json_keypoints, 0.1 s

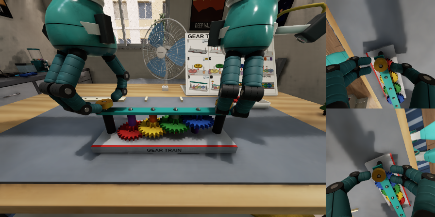R 375 -114 80, 0 -1 -100, -93 36 0, 37, tips 0 -28 129, 12 27 131, -12 27 131. L 379 110 82, -1 0 -100, 93 -36 -1, 37, tips 0 28 129, 12 -26 131, -12 -26 131. Base. Head 0 26. Camera 191 0 167, 90 0 -44, 0 -100 0
{"right": {"points": [374.8, -113.4, 199.9, 401.6, -124.6, 80.0, 347.9, -104.1, 79.9], "thumb": [0.0, -27.9, 129.4], "index": [11.5, 26.6, 130.8], "middle": [-11.5, 26.8, 130.7]}, "left": {"points": [379.6, 109.7, 201.5, 405.2, 99.4, 81.3, 352.1, 119.9, 81.7], "thumb": [0.0, 27.8, 129.4], "index": [11.5, -26.1, 130.7], "middle": [-11.5, -26.2, 130.8]}, "base": [0.0, 0.0, 0.000], "head": [0.001, 0.451]}

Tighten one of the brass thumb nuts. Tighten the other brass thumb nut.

{"right": {"points": [375.4, -114.5, 200.9, 404.1, -111.1, 81.0, 347.5, -119.6, 80.9], "thumb": [0.0, -27.6, 130.1], "index": [11.5, 26.5, 130.9], "middle": [-11.5, 26.9, 130.8]}, "left": {"points": [379.7, 109.2, 201.5, 407.0, 114.1, 81.3, 350.3, 105.2, 81.8], "index": [11.5, -26.2, 130.6], "middle": [-11.5, -26.3, 130.7]}, "head": [0.003, 0.450]}
